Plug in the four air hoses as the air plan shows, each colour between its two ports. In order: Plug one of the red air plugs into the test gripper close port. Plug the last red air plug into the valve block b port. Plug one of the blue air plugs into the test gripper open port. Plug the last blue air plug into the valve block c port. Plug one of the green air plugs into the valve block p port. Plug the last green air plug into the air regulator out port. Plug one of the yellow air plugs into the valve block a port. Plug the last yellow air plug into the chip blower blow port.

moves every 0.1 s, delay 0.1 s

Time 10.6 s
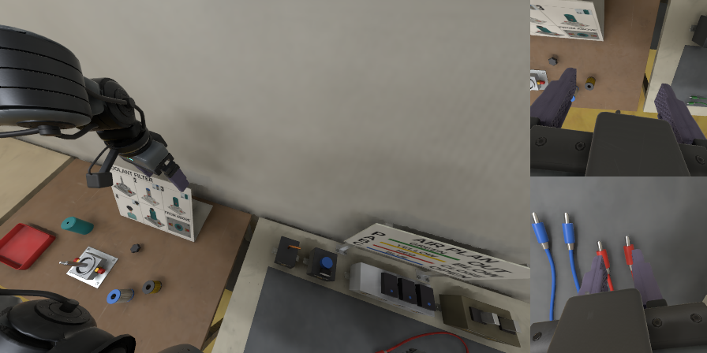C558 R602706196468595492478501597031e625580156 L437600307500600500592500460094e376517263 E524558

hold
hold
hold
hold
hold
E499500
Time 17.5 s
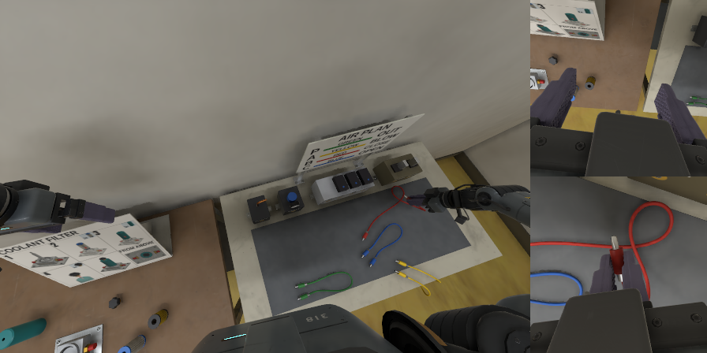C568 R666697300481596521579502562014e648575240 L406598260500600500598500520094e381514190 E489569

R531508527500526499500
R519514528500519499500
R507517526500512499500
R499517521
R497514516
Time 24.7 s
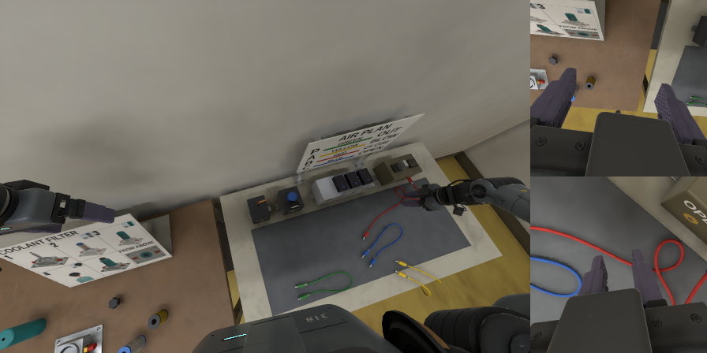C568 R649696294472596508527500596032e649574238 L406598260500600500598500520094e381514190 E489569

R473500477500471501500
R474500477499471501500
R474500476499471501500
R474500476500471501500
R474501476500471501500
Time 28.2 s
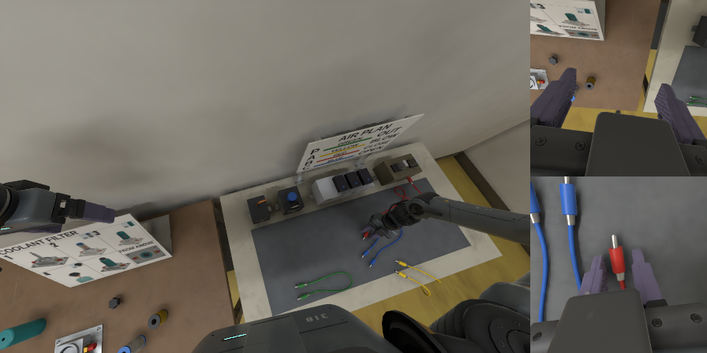C568 R615716263478594474424501565032e644583249 L406598260500600500598500520094e381514190 E489569

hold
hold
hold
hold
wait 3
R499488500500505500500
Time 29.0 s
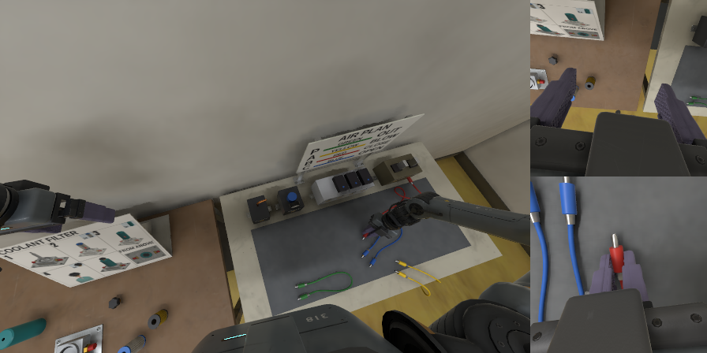C568 R615715263478594474425501566014e644583249 L406598260500600500598500520094e381514190 E489569

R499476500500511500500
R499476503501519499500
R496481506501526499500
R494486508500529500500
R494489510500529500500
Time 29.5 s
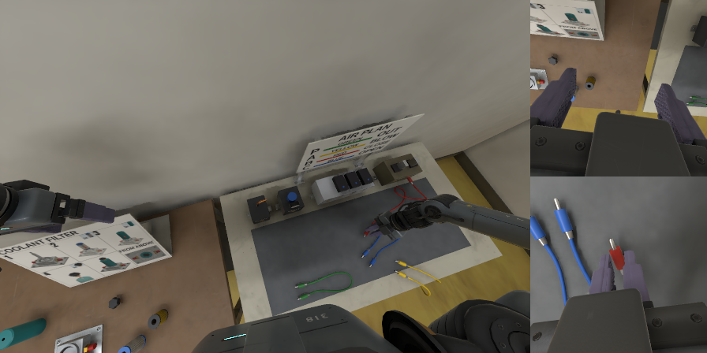C568 R614705265472595485455501589011e648575238 L406598260500600500598500520094e381514190 E489569

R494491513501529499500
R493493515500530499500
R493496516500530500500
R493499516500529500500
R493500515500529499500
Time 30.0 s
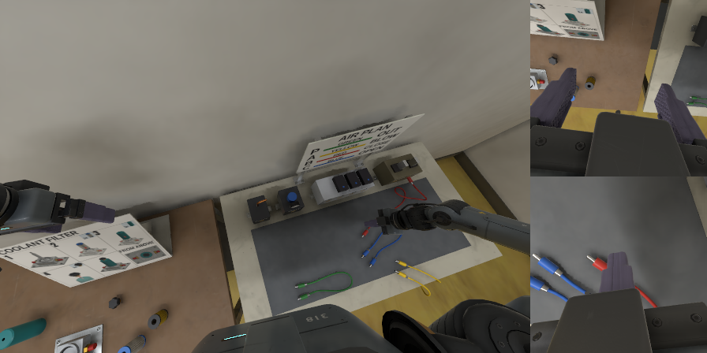C568 R610702273469595502511501599000e650572234 L406598260500600500598500520094e381514190 E489569

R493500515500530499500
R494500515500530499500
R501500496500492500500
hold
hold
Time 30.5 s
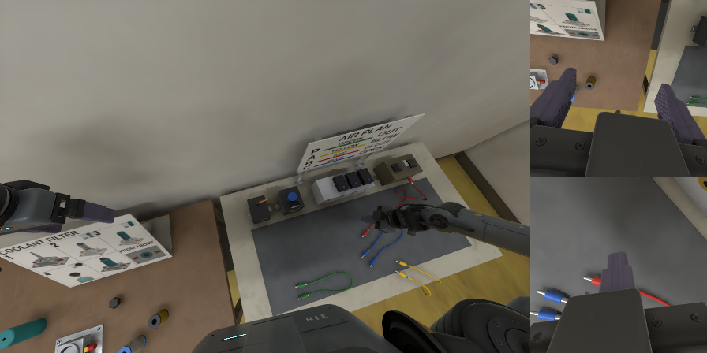C568 R609702276471595507527501596000e649572234 L406598260500600500598500520094e381514190 E489569

hold
R500500500
R501500498500496500531
R503501494500486500500
R505501491500476501500
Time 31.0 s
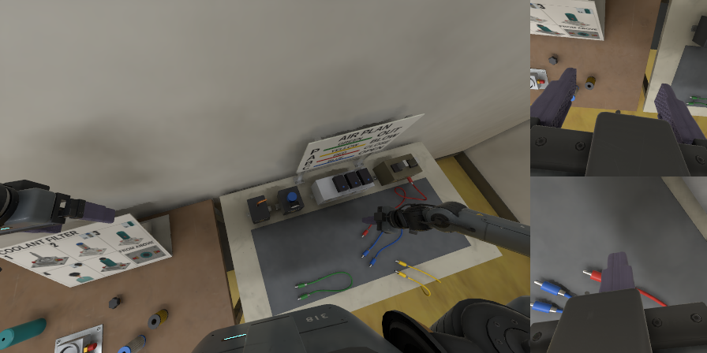C568 R609702274470595504517501599000e649572235 L406598260500600500598500520094e381514190 E489569

R506501490500472501500
R505502489500471501500
R505502490500471501500
R505501491500471500500
R505501491500471500500
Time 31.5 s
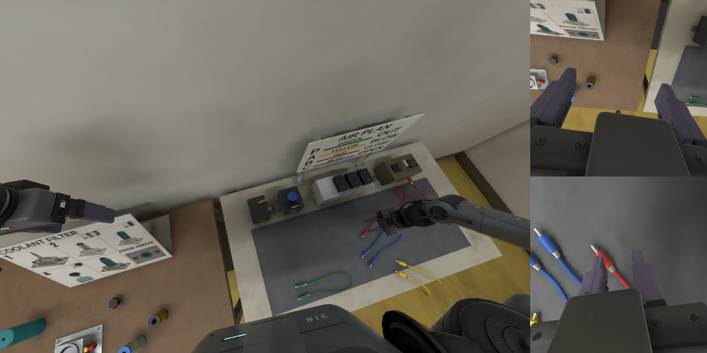C568 R613703269471595488462501593031e649574238 L406598260500600500598500520094e381514190 E489569

R505502491499471500500
R506502490499473500500
R506501491500477501500
R504501495500488501500
R501500498499497500500
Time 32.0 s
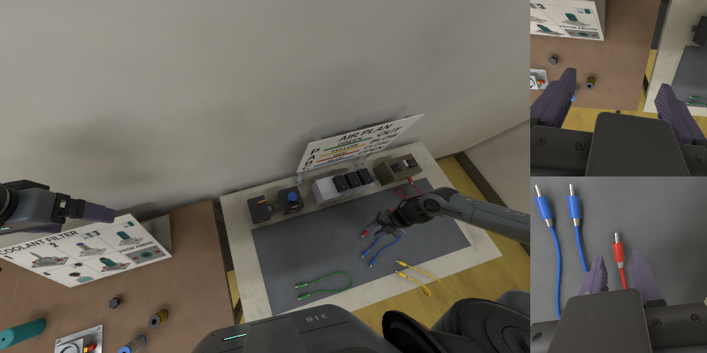C568 R615703265478595476427500568031e648577241 L406598260500600500598500520094e381514190 E489569

hold
hold
R500511500500502500500
R500522500500504500500
R499524499499504501500
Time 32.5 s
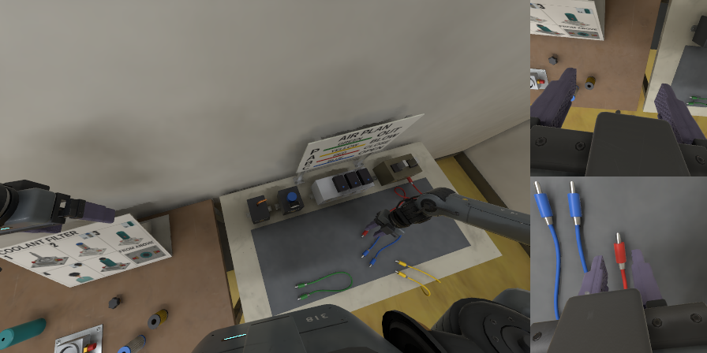C568 R615708265477594476429501570031e647579244 L406598260500600500598500520094e381514190 E489569

R500520500499503501500
R501516501500502500500
R500512500
R500507499
hold
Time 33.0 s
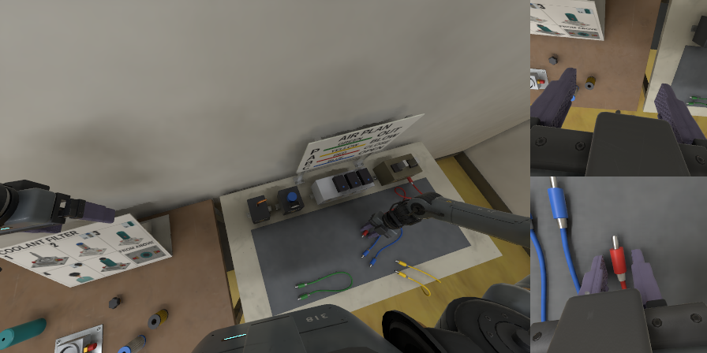C568 R615716264476594476431501572031e645584247 L406598260500600500598500520094e381514190 E489569

R501501501500500500469
hold
hold
R500501501501500499500
R500501500
hold
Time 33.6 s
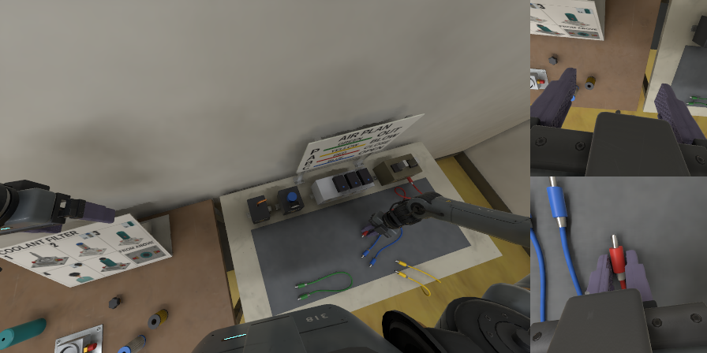C568 R615716265476594476431501572014e645584247 L406598260500600500598500520094e381514190 E489569

hold
hold
R499488499500506500500
R499475500500512500500
R499475503500520500500
R496481507500528500500
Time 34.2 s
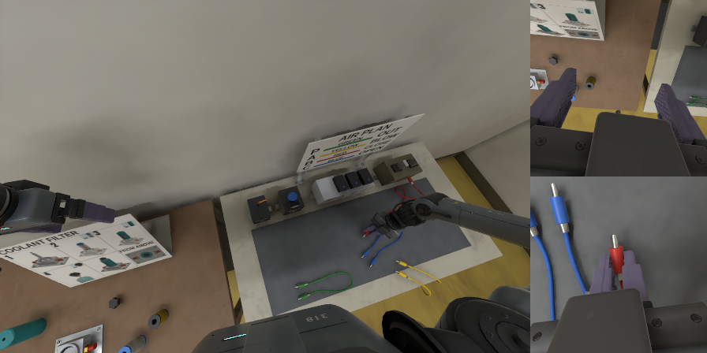C568 R615708265473594481445501584014e647578241 L406598260500600500598500520094e381514190 E489569

R494486508500531499500
R494488510501531499500
R493491513501531499500
R492494515500531499500
R491497515500531499500
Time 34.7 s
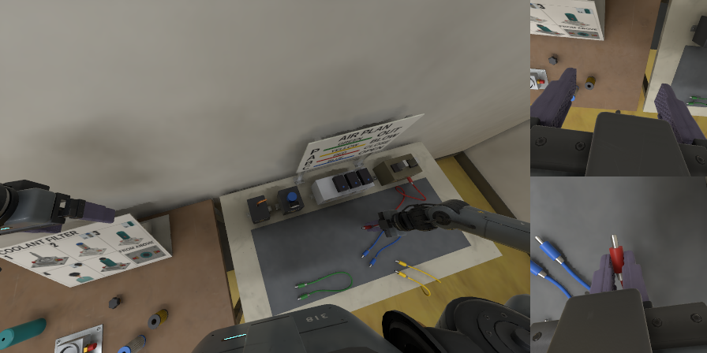C568 R611702272469595500502501600014e649572235 L406598260500600500598500520094e381514190 E489569

R491499515500532499500
R492500515499532499500
R494501516499531499500
R495501516500531499500
R494502515500532499500
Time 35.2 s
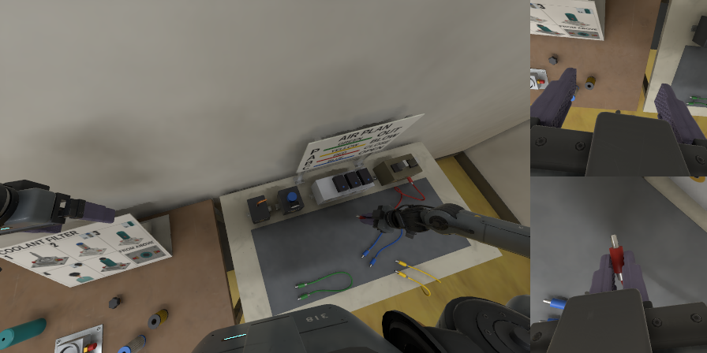C568 R607702279475596515554501584014e649572236 L406598260500600500598500520094e381514190 E489569

R495503516499532499500
R495503517499531499500
R495504518499530500500
R496506519499527500500
R496507519499517500500e494512518
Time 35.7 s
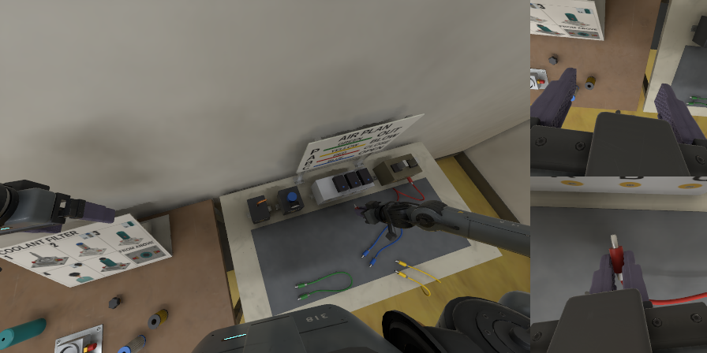C568 R604704288488596524592501539014e647578242 L406598260500600500598500520094e381514190 E489569

R496507518e494508517
R497504511500501499500
hold
hold
hold
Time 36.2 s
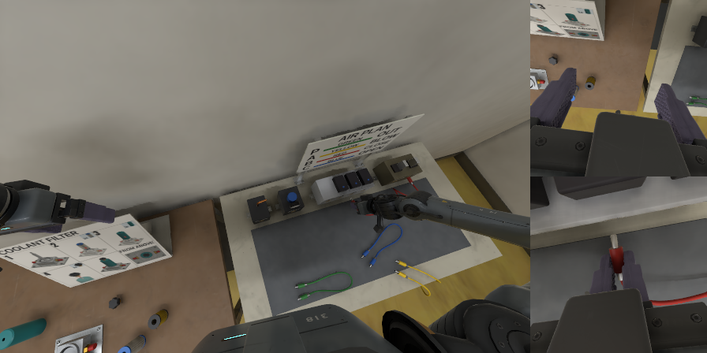C568 R603706294492597525596500530014e646580246 L406598260500600500598500520094e381514190 E489569

R500500501
R501500503500501501500
R501499504
R502499505
R502499506
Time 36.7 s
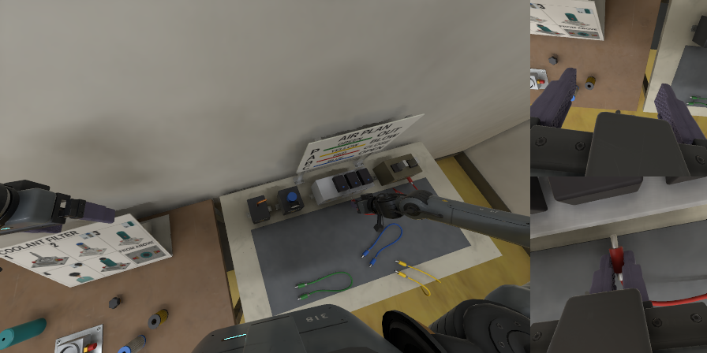C568 R603706296491596525596501529014e645580247 L406598260500600500598500520094e381514190 E489569

R501499506
R500500505
R499501505
R498501505
R498500505
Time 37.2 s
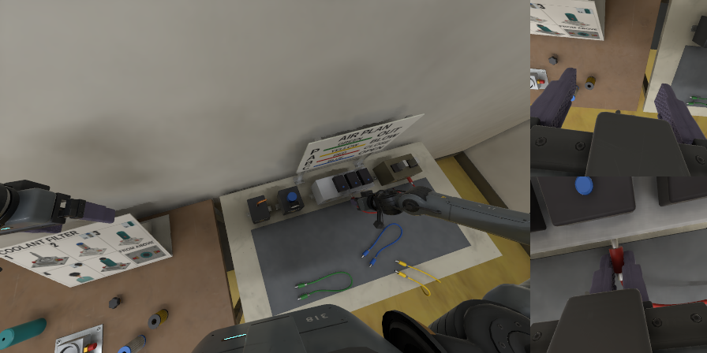C568 R603706299491596525596501529014e645581248 L406598260500600500598500520094e381514190 E489569

R498500505
R498500507
R498500508
R498500508
R498501508
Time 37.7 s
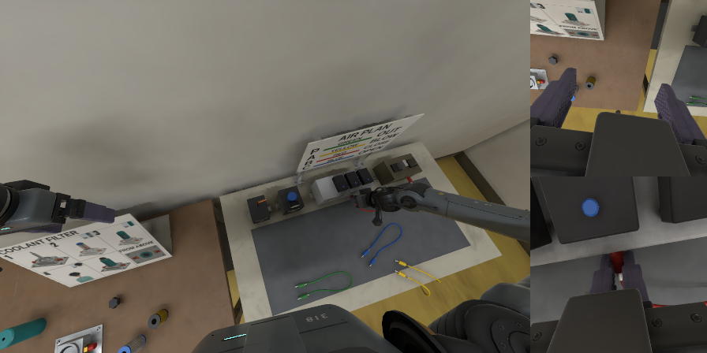C568 R602706301491597524596501529014e644582250 L406598260500600500598500520094e381514190 E489569

R497501510
R497500512
R496500513
R496500513
R499500502
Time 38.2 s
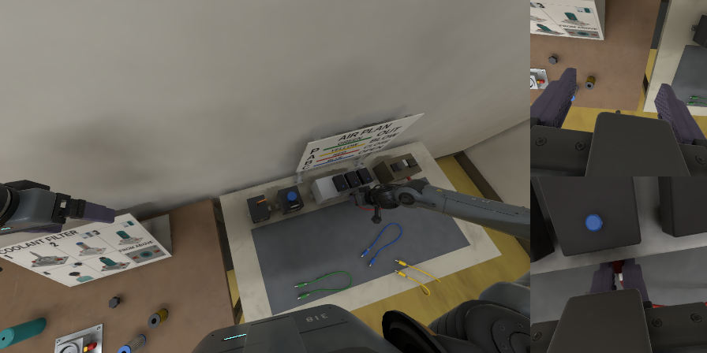C568 R602706302491597523596501529014e643582251 L406598260500600500598500520094e381514190 E489569

hold
hold
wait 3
R500500501
R500500499
hold
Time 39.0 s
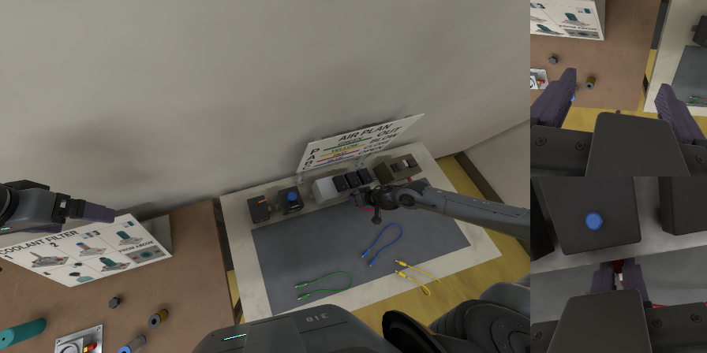C568 R602706302491597525596501529014e644582250 L406598260500600500598500520094e381514190 E489569

hold
hold
hold
R501500498500500500517
hold
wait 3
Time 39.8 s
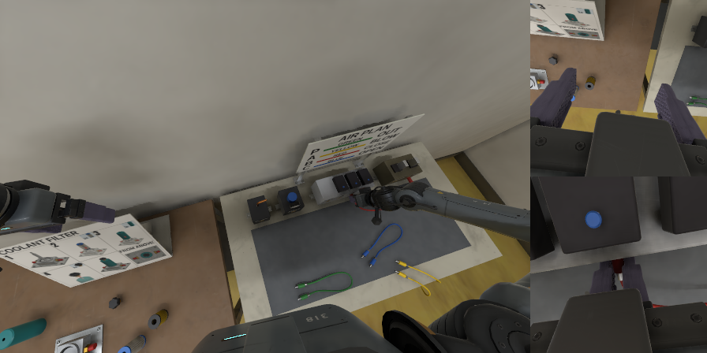C568 R602706301491596525596501529028e644582250 L406598260500600500598500520094e381514190 E489569

R500499500
R501493497
R503482490501499500500
R505477482501492500500
R505481474500481501500
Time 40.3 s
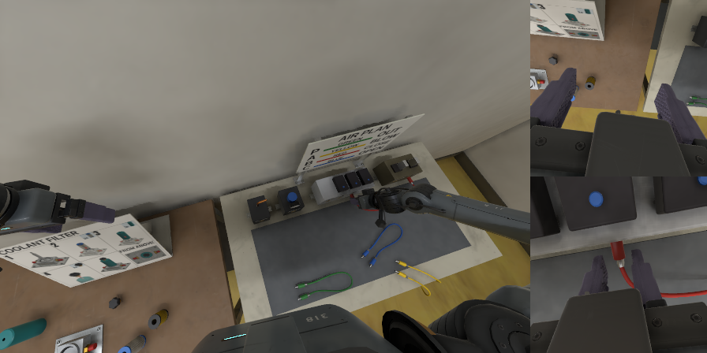C568 R604700297490596525594501534031e647577243 L406598260500600500598500520094e381514190 E489569

R504487471500473501500
R503493471501471500500
R503497472501470501500
R502499472500470501500
R503499473501470501500
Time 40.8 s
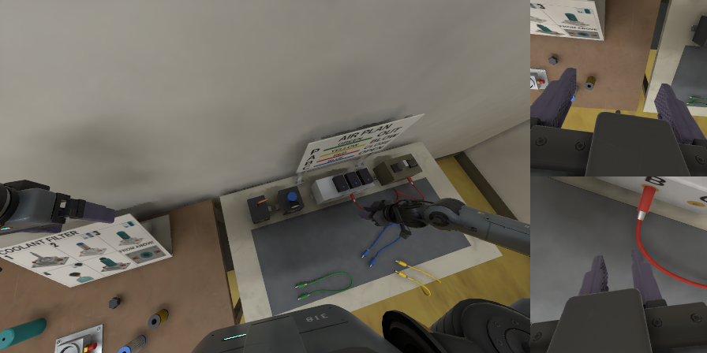C568 R606696280476596516558501582031e650570232 L406598260500600500598500520094e381514190 E489569

R502500473501470501500
R502501472500470501500
R503501471500470501500
R504502471500470501500
R503503471500470501500e501500497
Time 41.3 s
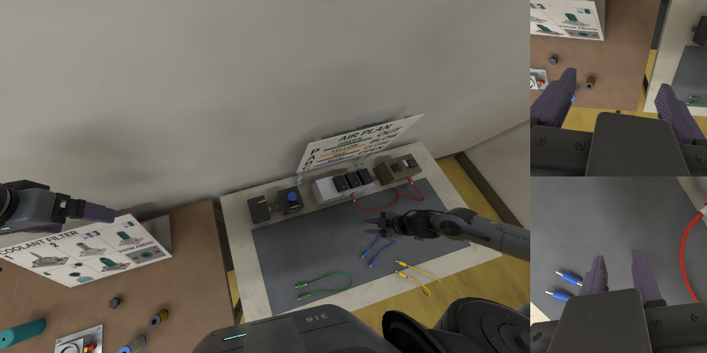C568 R608696265469595502509501600031e650567229 L406598260500600500598500520094e381514190 E489569

R503504471500470501500e500502498
R503505472500470501500
R505508472500470500500
R505510473500470500500
R505512476499476501500
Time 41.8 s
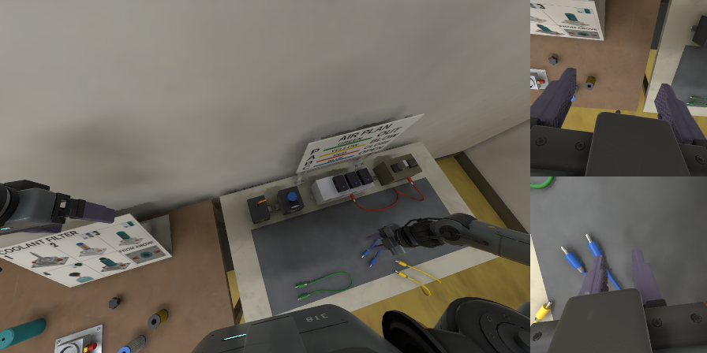C568 R610701249473595483448501586031e650568230 L406598260500600500598500520094e381514190 E489569

R505512479499485501500
R503509485500492500500
R501504493
R500501499
hold
